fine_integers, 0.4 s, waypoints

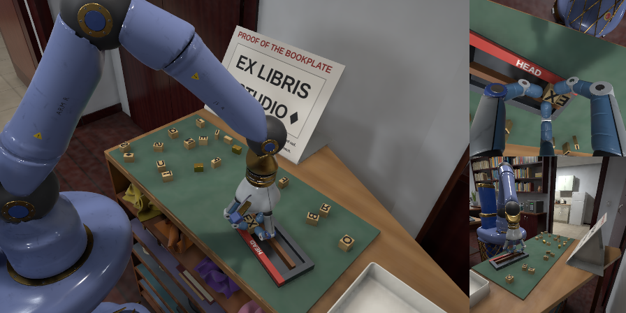R 429 -202 34, -2 1 -100, 18 98 0, 24, tips 0 -18 130, 19 8 132, -19 8 132. Base. Camera 55 -555 642, 51 59 -62, 77 -64 4
42896,-20205,3434,-2781,-31068,-107,2378,0,-1769,12997,1948,765,13216,-1946,803,13199,0,0,0

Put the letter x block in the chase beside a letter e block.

42888,-20201,3445,-2716,-31136,-89,2465,0,-2363,13191,1850,1063,13116,-1844,1102,13099,1,29,1
